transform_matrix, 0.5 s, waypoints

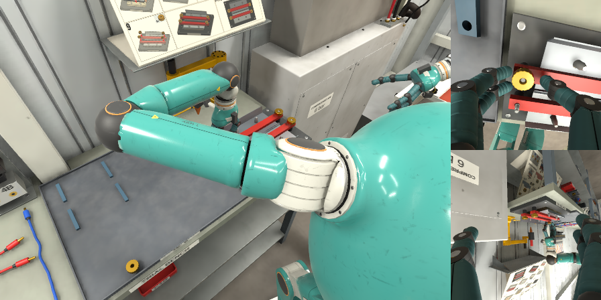R 398 -284 152, 26 79 -56, -95 31 0, 126, tips 0 -75 146, 12 74 147, -12 74 147. L 420 258 73, 0 0 -100, 50 -87 0, 36, tips 0 28 145, 12 -26 146, -12 -26 146. Base. Camera -146 431 683, 64 -20 -74, -29 -96 0
right matrix: -0.173 -0.950 0.259 0.398 -0.527 0.312 0.790 -0.284 -0.832 0.000 -0.555 0.152; gripper: 0.126; thumb: 0.000 -0.075 0.146; index: 0.012 0.074 0.147; middle: -0.012 0.074 0.147
left matrix: 0.868 0.497 0.002 0.420 0.497 -0.868 -0.001 0.258 0.001 0.001 -1.000 0.073; gripper: 0.036; thumb: 0.000 0.028 0.145; index: 0.012 -0.026 0.146; middle: -0.012 -0.026 0.146
base: 0.000 0.000 0.000

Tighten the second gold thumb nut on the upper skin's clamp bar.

right matrix: -0.175 -0.950 0.257 0.398 -0.528 0.311 0.790 -0.284 -0.831 0.003 -0.556 0.151
left matrix: 0.043 0.999 -0.003 0.420 0.999 -0.043 -0.004 0.259 -0.004 -0.003 -1.000 0.072; gripper: 0.037; index: 0.012 -0.027 0.146
